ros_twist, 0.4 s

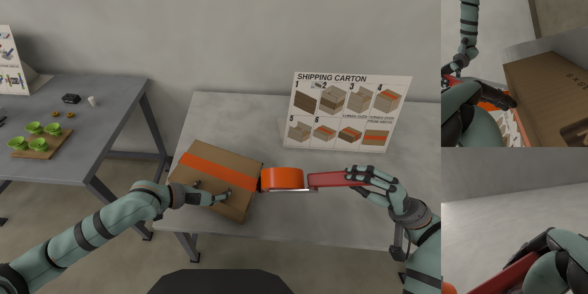R 325 -279 267, 58 80 -18, 7 17 98, 18, tips 2 19 104, 17 46 103, 4 54 106. L 384 22 114, 74 -36 -56, 39 92 -7, 81, tips 11 8 102, 17 -82 106, 3 -90 105. Base. Head 0 45. Camera 117 -2 621, 64 0 -76, 0 -100 0

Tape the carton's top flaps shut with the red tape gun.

right_twist: {linear: {x: 0.000, y: -0.002, z: -0.019}, angular: {x: 0.01, y: -0.01, z: 0.00}}
right_gripper: {position: 0.004}
right_thumb: {thumb_x: 0.007, thumb_y: 0.002, thumb_z: -0.003}
right_index: {index_x: 0.000, index_y: 0.000, index_z: 0.000}
right_middle: {middle_x: 0.000, middle_y: -0.003, middle_z: -0.001}
left_twist: {linear: {x: 0.000, y: 0.000, z: 0.000}, angular: {x: 0.00, y: 0.00, z: 0.00}}
left_gripper: {position: 0.065}
left_thumb: {thumb_x: -0.003, thumb_y: 0.000, thumb_z: -0.001}
left_index: {index_x: 0.000, index_y: -0.003, index_z: -0.001}
left_middle: {middle_x: 0.000, middle_y: 0.000, middle_z: 0.000}
cmd_vel: {linear: {x: 0.000, y: 0.000}, angular: {z: 0.000}}
head: {pan: 0.00, tilt: 0.00}
